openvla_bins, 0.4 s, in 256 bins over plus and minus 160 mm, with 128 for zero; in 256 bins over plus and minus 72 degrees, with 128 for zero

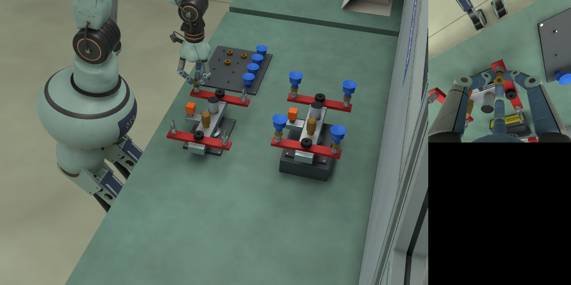R -57 -198 1890, 1 75 66, 95 -21 23, 15, tips 0 -15 146, 13 8 146, -15 8 146. Base. Camera 1230, -1 -75 -66

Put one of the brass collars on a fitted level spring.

128 132 132 128 128 128 1 128 128 128 128 128 128 128 128 128 128 128 128
